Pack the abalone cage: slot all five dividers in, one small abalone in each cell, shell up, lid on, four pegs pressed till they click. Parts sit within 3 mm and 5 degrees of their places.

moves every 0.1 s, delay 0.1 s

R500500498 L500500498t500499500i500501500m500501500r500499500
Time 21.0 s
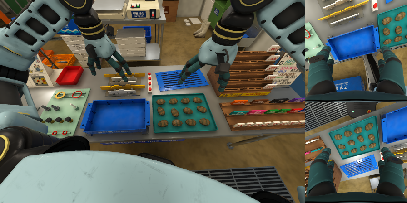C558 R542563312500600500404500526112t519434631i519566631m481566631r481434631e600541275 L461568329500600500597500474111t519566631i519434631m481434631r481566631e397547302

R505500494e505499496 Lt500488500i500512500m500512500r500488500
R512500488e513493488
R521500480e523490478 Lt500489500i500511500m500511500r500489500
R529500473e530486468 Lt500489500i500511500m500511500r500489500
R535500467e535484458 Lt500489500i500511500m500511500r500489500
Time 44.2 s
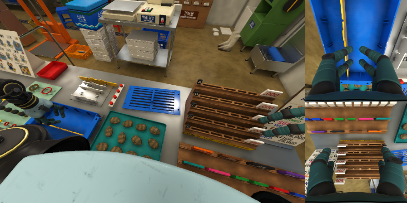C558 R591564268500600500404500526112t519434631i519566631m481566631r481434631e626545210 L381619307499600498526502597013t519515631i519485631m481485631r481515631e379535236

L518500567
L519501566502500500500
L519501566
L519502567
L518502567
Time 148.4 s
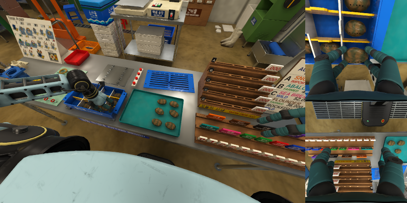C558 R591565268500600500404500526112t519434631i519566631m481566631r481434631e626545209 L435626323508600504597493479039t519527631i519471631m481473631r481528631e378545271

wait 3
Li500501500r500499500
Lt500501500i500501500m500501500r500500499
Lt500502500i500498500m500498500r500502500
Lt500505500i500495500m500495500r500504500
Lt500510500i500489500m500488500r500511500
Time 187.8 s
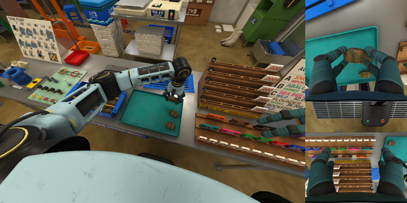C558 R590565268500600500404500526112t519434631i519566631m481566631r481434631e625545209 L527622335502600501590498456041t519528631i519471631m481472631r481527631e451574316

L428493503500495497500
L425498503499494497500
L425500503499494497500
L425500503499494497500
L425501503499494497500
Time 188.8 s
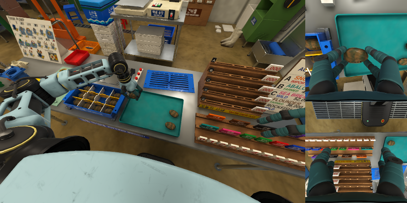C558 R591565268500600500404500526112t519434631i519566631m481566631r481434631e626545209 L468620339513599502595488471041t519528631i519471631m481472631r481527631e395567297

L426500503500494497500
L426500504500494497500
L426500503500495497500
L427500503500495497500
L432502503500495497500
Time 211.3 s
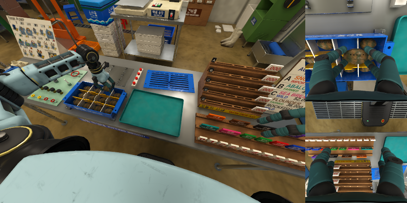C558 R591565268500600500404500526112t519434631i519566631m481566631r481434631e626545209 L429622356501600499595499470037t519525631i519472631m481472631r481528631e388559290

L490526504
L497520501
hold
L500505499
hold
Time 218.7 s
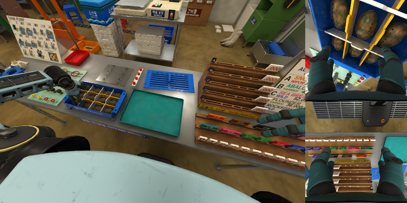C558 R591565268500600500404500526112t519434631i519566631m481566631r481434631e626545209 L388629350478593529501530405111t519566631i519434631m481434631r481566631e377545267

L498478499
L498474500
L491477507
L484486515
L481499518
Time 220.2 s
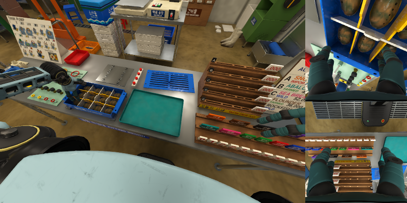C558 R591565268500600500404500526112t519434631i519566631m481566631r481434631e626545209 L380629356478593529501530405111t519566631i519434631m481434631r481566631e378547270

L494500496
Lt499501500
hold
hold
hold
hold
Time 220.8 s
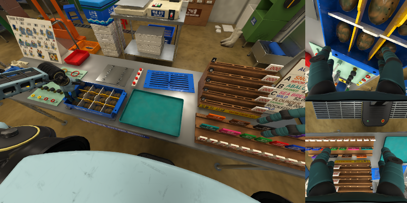C558 R591565268500600500404500526112t519434631i519566631m481566631r481434631e626545209 L378629356478593529501530405111t518567631i519434631m481434631r481566631e378547270

L501494499
L501488499t501499501
L501479500t501499500
L501475499500499500500
L501480500500493498500
L501488500500485495500
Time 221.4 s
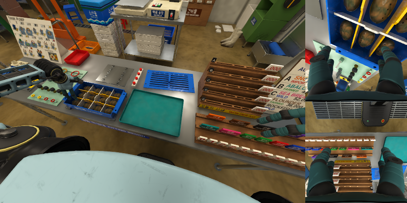C558 R591565268500600500404500526112t519434631i519566631m481566631r481434631e626545209 L379622356478593529502530405111t519566631i519434631m481434631r481566631e378545268

L501495500500477492500
L501498501500471491500
L502499501499468490500
L501499500499466489500
L502499500499465489500
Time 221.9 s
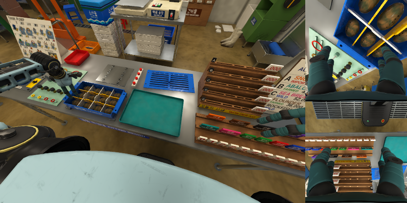C558 R591565268500600500404500526112t519434631i519566631m481566631r481434631e626545209 L379620356480596520539527412111t519566631i519434631m481434631r481566631e378547271

L501499500499465489500
L502499500499465489500
L501499500499465489500
L502499500499465489500
L501499500499465489500
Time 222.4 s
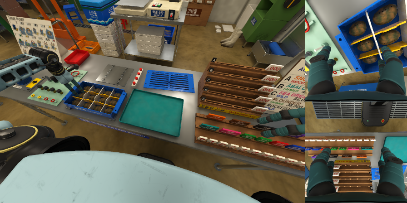C558 R591565268500600500404500526112t519434631i519566631m481566631r481434631e626545209 L380620357488599510580516442111t519566631i519434631m481434631r481566631e380550275

L502499500500465489500
L501499500500465489500
L501500500499465489500
L501500500499465489500
L501500500499465489500
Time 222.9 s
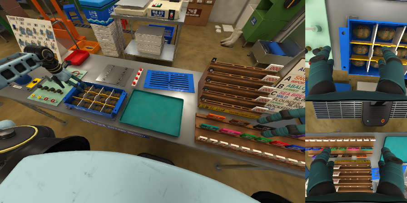C558 R591565268500600500404500526112t519434631i519566631m481566631r481434631e626545209 L381619357499600506599502484111t519566631i519434631m481434631r481566631e380551277

L501499500499465489500
L501499499499465489500
L501499499500465489500
L500500499500465489500
L500500499499465489500
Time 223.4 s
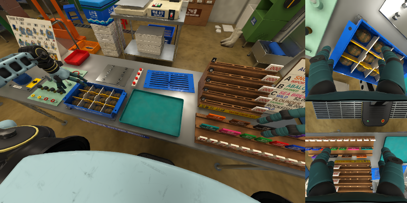C558 R591565268500600500404500526112t519434631i519566631m481566631r481434631e626545209 L381619357513599508591485539111t519566631i519434631m481434631r481566631e380551277

L501500499499465489500
L501500499499465489500
L501500499500465489500
L501500499500465488500
L500501498500466489500
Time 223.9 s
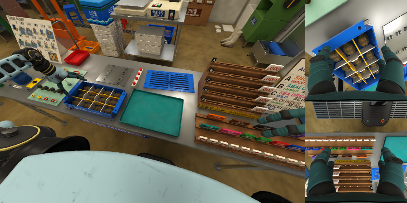C558 R591565268500600500404500526112t519434631i519566631m481566631r481434631e626545209 L382619358523596516557474578111t519566631i519434631m481434631r481566631e379549274

L501502498499469489500
L502506499499475492500
L503512500500483494500
L502519500500490497500
L501523500
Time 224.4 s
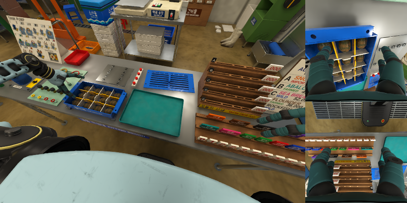C558 R591565268500600500404500526112t519434631i519566631m481566631r481434631e626545209 L382622358527593524521470593111t519566631i519434631m481434631r481566631e379547272

L500521499
L501516499
hold
L500504498
L499502496
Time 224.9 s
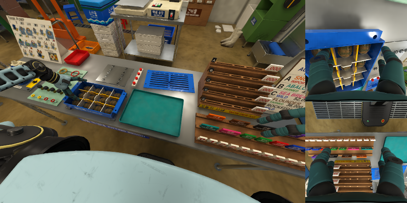C558 R591565268500600500404500526112t519434631i519566631m481566631r481434631e626545209 L383629358527593525519470593111t519566631i519434631m481434631r481566631e379549273

L499501495
L498500494
L498500493
hold
hold
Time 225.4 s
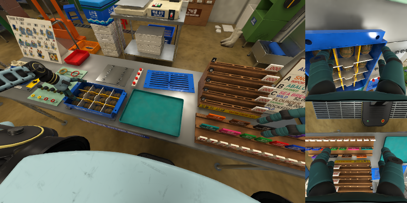C558 R591565268500600500404500526112t519434631i519566631m481566631r481434631e626545209 L382629357527593525519470593111t519566631i519434631m481434631r481566631e379548272

L500500498
hold
hold
L500494499i500499499
L501487500
L501477500
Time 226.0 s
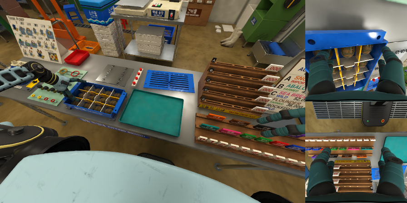C558 R591565268500600500404500526112t519434631i519566631m481566631r481434631e626545209 L382628357527593525519470593111t519566631i519434631m481434631r481566631e379548272

L501473500501502500500
L503478503502508502500
L507487508504515503500i500500501
L512494514507523505500
L515497518508529507500
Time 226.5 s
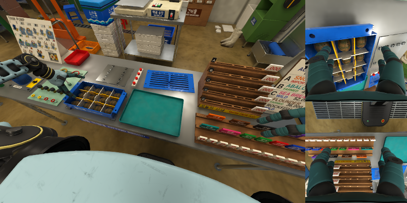C558 R591565268500600500404500526112t519434631i519566631m481566631r481434631e626545209 L384620359528593524533467589111t519566631i519433631m481434631r481566631e379547272

L516498520510533508500i500501500
L517498521510535509500
L517498521511536509500
L518498521510536509500
L518498521511535508500
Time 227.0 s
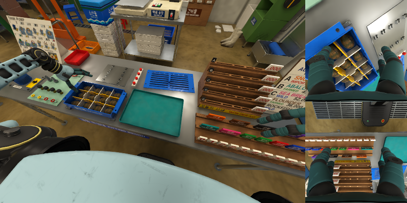C558 R591565268500600500404500526112t519434631i519566631m481566631r481434631e626545209 L391619368529593523574463556111t519566631i519434631m481434631r481566631e381553279

L518498521510535508500
L517499521510534508500
L516501519510532508500
L513506515508526507500
L510513510506519505500
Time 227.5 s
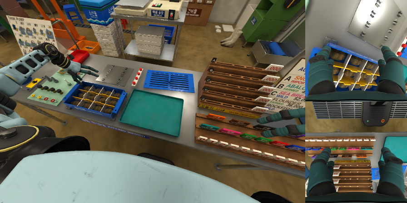C558 R591565268500600500404500526112t519434631i519566631m481566631r481434631e626545209 L397620377529593522594468511111t519566631i519434631m481434631r481566631e386559287

L505520506
L502525502502505501500
L501522500
L500516498
L501509498
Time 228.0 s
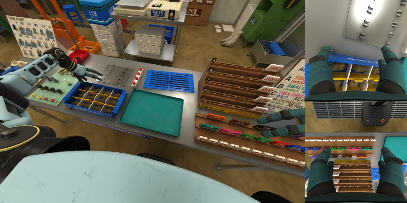C558 R591565268500600500404500526112t519434631i519566631m481566631r481434631e626545209 L399627378530593522595469501111t519566631i519434631m481434631r481566631e388562290

hold
L501502497
L502501496
L503500496
L503499496
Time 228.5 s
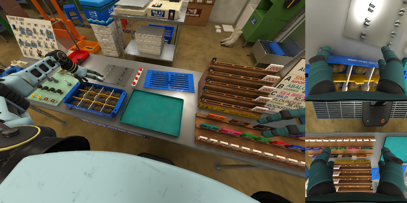C558 R591565268500600500404500526112t519434631i519566631m481566631r481434631e626545209 L399629378529593522595470501111t519566631i519434631m481434631r481566631e388562290

L502499496
hold
L501500498
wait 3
L501500498
L501500497
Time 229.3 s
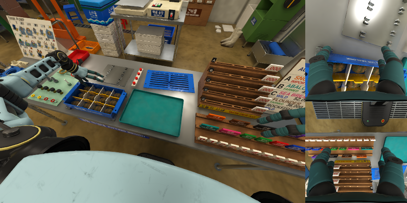C558 R591565268500600500404500526112t519434631i519566631m481566631r481434631e626545209 L400629377529593522595470501111t519566631i519434631m481434631r481566631e388562289

hold
hold
hold
L500493499
L500486499
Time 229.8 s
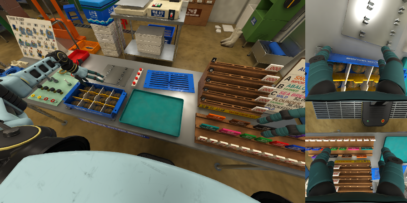C558 R591565268500600500404500526112t519434631i519566631m481566631r481434631e626545209 L400629377529593522595470501111t519566631i519434631m481434631r481566631e387562289

L500477500
L502473498
L513478496
L526486492
L541493489
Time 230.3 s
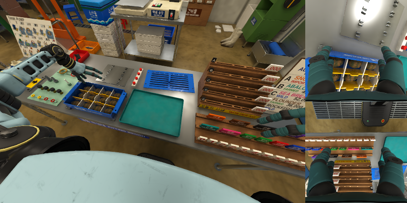C558 R591565268500600500404500526112t519434631i519566631m481566631r481434631e626545209 L403620377529593522595470501111t519566631i519434631m481434631r481566631e386559287

L552496487500500500500
L556497486
L555498486
L543506488
L529515491
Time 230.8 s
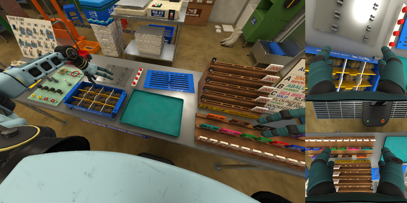C558 R591565268500600500404500526112t519434631i519566631m481566631r481434631e626545209 L422619372528593523596471501111t519566631i519434631m481434631r481566631e385558286

L516523495
L507525497
L502521498
L500516498
L500509499
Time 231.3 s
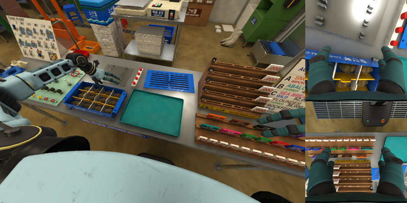C558 R591565268500600500404500526112t519434631i519566631m481566631r481434631e626545209 L428628370529593522595470501111t519566631i519434631m481434631r481566631e386561287

L500505499
L498502499
L497501499
L495500499
L495500498
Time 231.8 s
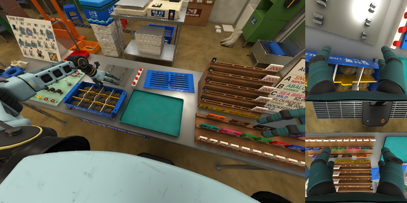C558 R591565268500600500404500526112t519434631i519566631m481566631r481434631e626545209 L427630371529593522595470501111t519566631i519434631m481434631r481566631e386561287

hold
hold
hold
hold
L501493499
L501486499
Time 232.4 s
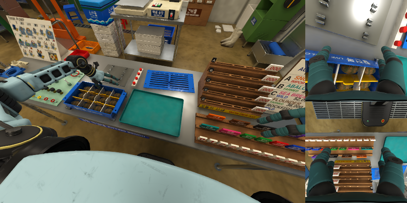C558 R591565268500600500404500526112t519434631i519566631m481566631r481434631e626545209 L427629370529593522595470501111t519566631i519434631m481434631r481566631e386561286

L501476499
L501471497499500501500
L501476490495498505500
L502486480490497510500
L503493469485495516500e506499511
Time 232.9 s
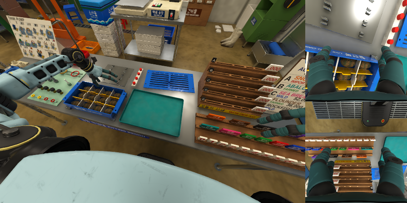C558 R591565268500600500404500526112t519434631i519566631m481566631r481434631e626545209 L427621369526594520596473503111t519566631i519434631m481434631r481566631e385559286

L504497461481494521500
L504497457478493524500
L504498455476492525500
L504498455476492525500
L503499458478493524500
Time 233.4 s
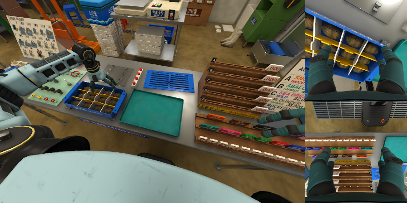C558 R591565268500600500404500526112t519434631i519566631m481566631r481434631e626545209 L428620352496600494599504515111t519566631i519434631m481434631r481566631e387559290

L502505466482495520500
L502513476487496514500
L501520486
L500524493496499504500
L500521496
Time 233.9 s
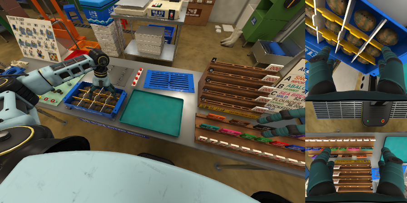C558 R591565268500600500404500526112t519434631i519566631m481566631r481434631e626545209 L428624341476593473594530518111t519566631i519434631m481434631r481566631e393564296

L500516498
L500510498
L500505499
L501502500
L502501502
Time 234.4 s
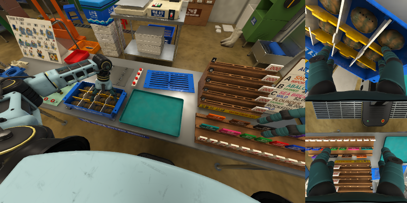C558 R591565268500600500404500526112t519434631i519566631m481566631r481434631e626545209 L428629341475593473593531518111t519566631i519434631m481434631r481566631e394565296

hold
L501500501
hold
hold
hold
L499494498
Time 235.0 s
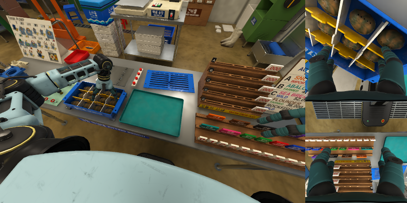C558 R591565268500600500404500526112t519434631i519566631m481566631r481434631e626545209 L429629342475593473594531518111t519566631i519434631m481434631r481566631e394565297

L499487497
L499478498
L499474497500499500500
L497479495499494499500
L494487491498487498500
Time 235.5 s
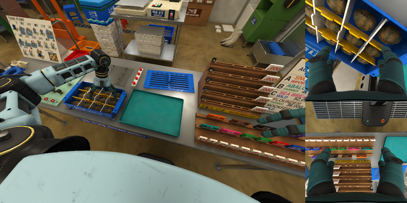C558 R591565268500600500404500526112t519434631i519566631m481566631r481434631e626545209 L428621341475593473593530520111t519566631i519434631m481434631r481566631e393563296

L491494486496479497500
L488497482495473497500
L486497479495469496500
L486497479495468496500
L486498479494469496500
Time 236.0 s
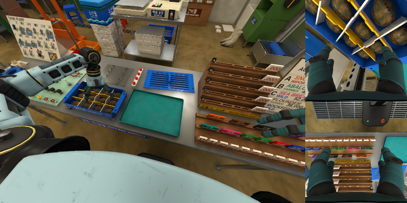C558 R591565268500600500404500526112t519434631i519566631m481566631r481434631e626545209 L424619335490592462584528547111t519566631i519434631m481434631r481566631e389561292

L488499482495471496500
L490506485496477497500
L493513489497485498500
L496520493498492499500
L498523496
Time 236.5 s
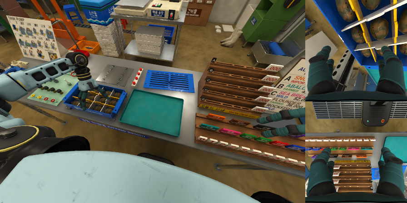C558 R591565268500600500404500526112t519434631i519566631m481566631r481434631e626545209 L421622329508590456564529571111t519566631i519434631m481434631r481566631e384557284

L499520498
L500515498
L500509498
L500505499
L499502499
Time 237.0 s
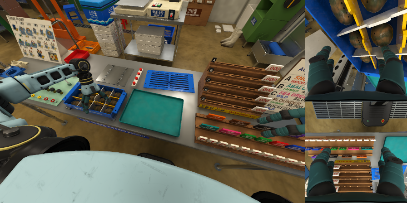C558 R591565268500600500404500526112t519434631i519566631m481566631r481434631e626545209 L420628328509589456564529571111t519566631i519434631m481434631r481566631e384559285

L497500499
L496500499
L496500499
hold
hold
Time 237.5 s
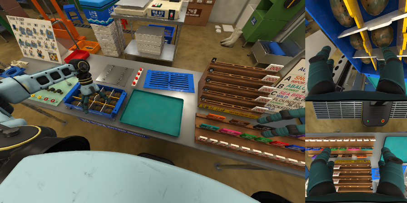C558 R591565268500600500404500526112t519434631i519566631m481566631r481434631e626545209 L419628328509589456564529571111t519566631i519434631m481434631r481566631e384558284

Lt499501500
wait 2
L501494498
L501487498
L501478499
L500473499501501500500
L497474500503508499500
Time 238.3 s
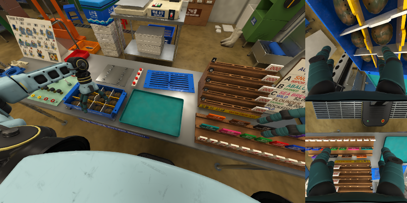C558 R591565268500600500404500526112t519434631i519566631m481566631r481434631e626545209 L420624328509590456564529571111t518567631i519434631m481434631r481566631e383557283

L495478501506516497500
L492481503509524496500
L490481504512530495500
L489480504513533495500
L489479504514534495500
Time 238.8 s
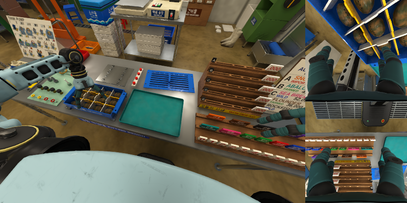C558 R591565268500600500404500526112t519434631i519566631m481566631r481434631e626545209 L417616330503593464580520557111t518567631i519434631m481434631r481566631e382553281

L489479504513534495500
L488479504514534495500
L488480503513534495500
L488480503513533495500
L489481503512531495500e495491481
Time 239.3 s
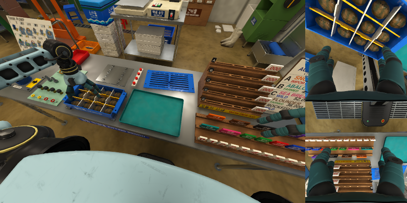C558 R591565268500600500404500526112t519434631i519566631m481566631r481434631e626545209 L412606332497599485599505510111t518567631i519434631m481434631r481566631e378545271

L490483503511528496500
L492487502509522496500
L493491501507516497500
L496495500504510498500
hold
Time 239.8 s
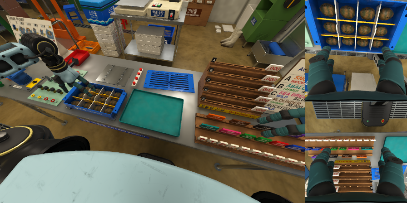C558 R591565268500600500404500526112t519434631i519566631m481566631r481434631e626545209 L408600334500600499597500476111t518567631i519434631m481434631r481566631e377542264

hold
hold
hold
L494504497498502499500
L487509494496504497500
L477516490492507495500
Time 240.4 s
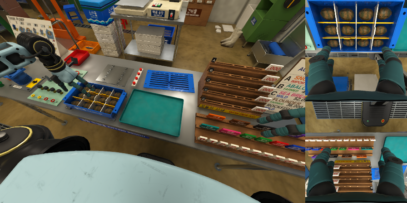C558 R591565268500600500404500526112t519434631i519566631m481566631r481434631e626545209 L407601334501600499596499472111t518567631i519434631m481434631r481566631e377542263

L469522486489510494500
L462528483486513492500
L457532481485515491500
L456533480484516490500
L458532481485515491500
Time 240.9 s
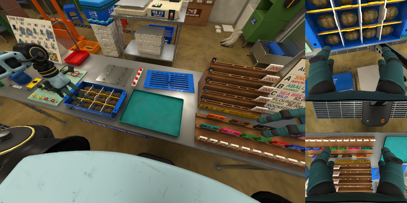C558 R591565268500600500404500526112t519434631i519566631m481566631r481434631e626545209 L394611328510598481589483458111t518567631i519434631m481434631r481566631e377543264

L468531485489511493500
L480531490493507496500
L490530494
L496527497499502500500
L499521498
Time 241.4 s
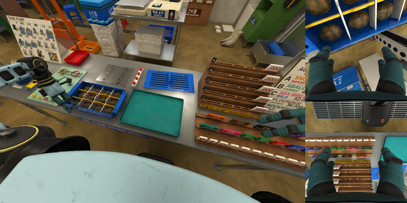C558 R591565268500600500404500526112t519434631i519566631m481566631r481434631e626545209 L383623324515593466582469451111t518567631i519434631m481434631r481566631e378546269

L500515498
L500509499
L500505499
L501502500
L503501500
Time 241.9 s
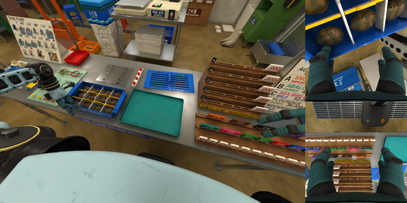C558 R591565268500600500404500526112t519434631i519566631m481566631r481434631e626545209 L383629324514593466581470450111t518567631i519434631m481434631r481566631e378548271

L504500501
L505500501
hold
hold
hold
